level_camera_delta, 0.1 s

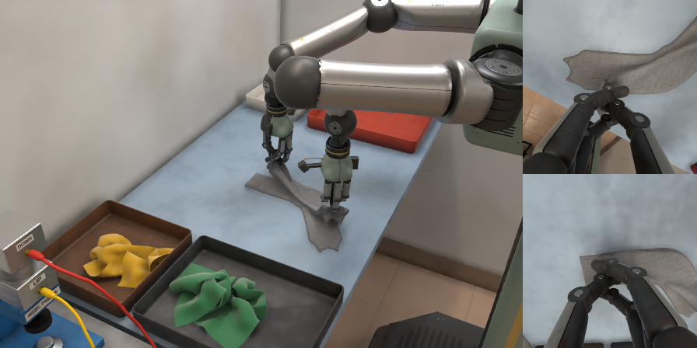R 43 849 1329, 0 100 1, 88 0 -47, 0, tips 0 6 141, 23 -15 138, 0 18 152, -23 -16 138. L 185 848 1118, 0 100 0, -7 0 100, 0, tips 0 -8 141, 23 16 138, 0 -19 152, -23 16 138. Base. Camera 933, 0 56 83, 100 0 0

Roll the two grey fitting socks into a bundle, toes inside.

R493512496500500500501t500519484i500501501m500464483r500500500 L494512496500500500500t500482484i500500500m500536484r500500500 B500500500
